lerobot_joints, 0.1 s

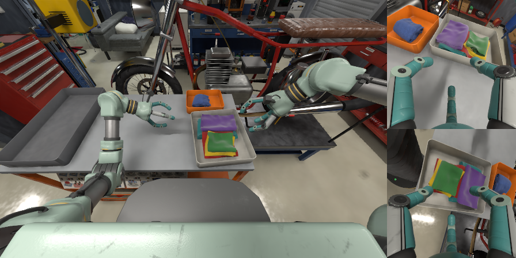R joints 100 66 -100 113 133 -73 70, 452 -236 1095, 8 52 -85, 99 -16 0, 80, tips 0 -48 147, 41 24 147, -42 24 147. L joints 33 15 1 95 117 -126 126, 538 124 1022, 17 -82 -55, -63 -51 58, 81, tips 0 49 146, 42 -24 146, -42 -24 147. Torso joints 458. Base. Head 0 52. Camera 101 -1 1487, 61 0 -79, 0 -100 0
{"right_j1.pos": 99.8, "right_j2.pos": 65.9, "right_j3.pos": -99.9, "right_j4.pos": 112.7, "right_j5.pos": 133.2, "right_j6.pos": -72.8, "right_j7.pos": 70.4, "right_grip.pos": 56, "right_thumb_x.pos": 0.0, "right_thumb_y.pos": -48.4, "right_thumb_z.pos": 146.8, "right_index_x.pos": 41.4, "right_index_y.pos": 24.1, "right_index_z.pos": 147.0, "right_middle_x.pos": -41.7, "right_middle_y.pos": 23.9, "right_middle_z.pos": 147.0, "left_j1.pos": 32.9, "left_j2.pos": 15.4, "left_j3.pos": 0.8, "left_j4.pos": 95.0, "left_j5.pos": 116.9, "left_j6.pos": -126.1, "left_j7.pos": 126.3, "left_grip.pos": 57, "left_thumb_x.pos": 0.0, "left_thumb_y.pos": 48.8, "left_thumb_z.pos": 146.4, "left_index_x.pos": 41.8, "left_index_y.pos": -24.2, "left_index_z.pos": 146.3, "left_middle_x.pos": -41.9, "left_middle_y.pos": -24.0, "left_middle_z.pos": 146.5, "t1.pos": 458.3, "forward.pos": 0.0, "left.pos": 0.0, "turn_left.pos": 0.0, "pan.pos": 0.0, "tilt.pos": 52.0}

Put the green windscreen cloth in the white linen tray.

{"right_j1.pos": 100.0, "right_j2.pos": 67.0, "right_j3.pos": -99.5, "right_j4.pos": 114.1, "right_j5.pos": 132.6, "right_j6.pos": -72.6, "right_j7.pos": 69.5, "right_grip.pos": 69, "right_thumb_x.pos": 0.0, "right_thumb_y.pos": -60.9, "right_thumb_z.pos": 146.8, "right_index_x.pos": 52.9, "right_index_y.pos": 30.1, "right_index_z.pos": 147.0, "right_middle_x.pos": -52.7, "right_middle_y.pos": 30.4, "right_middle_z.pos": 147.0, "left_j1.pos": 32.0, "left_j2.pos": 16.1, "left_j3.pos": 1.6, "left_j4.pos": 97.0, "left_j5.pos": 117.5, "left_j6.pos": -125.9, "left_j7.pos": 125.7, "left_grip.pos": 69, "left_thumb_x.pos": 0.0, "left_thumb_y.pos": 60.8, "left_thumb_z.pos": 146.4, "left_index_x.pos": 52.8, "left_index_y.pos": -30.2, "left_index_z.pos": 146.3, "left_middle_x.pos": -52.9, "left_middle_y.pos": -30.5, "left_middle_z.pos": 146.5, "t1.pos": 458.3, "forward.pos": 0.0, "left.pos": -0.2, "turn_left.pos": 0.0, "pan.pos": -0.1, "tilt.pos": 52.0}
